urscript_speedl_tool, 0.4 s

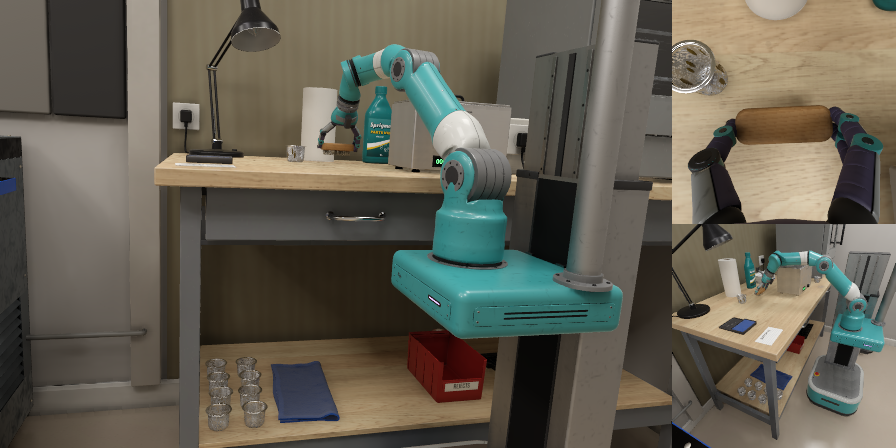R 7 19 1500, -15 83 54, 96 0 26, 89, tips 0 -52 123, 10 50 124, -10 51 124. Camera 976, 1 16 99, 100 -5 0

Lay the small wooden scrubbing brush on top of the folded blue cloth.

speedl(in_tool([-0.083, -0.112, -0.165, 0.32, -0.03, -0.48]), a=5)
rq_move(77)
set_thumb([0.000, 0.000, 0.000])
set_index([0.000, 0.000, 0.000])
set_middle([0.000, 0.000, 0.000])
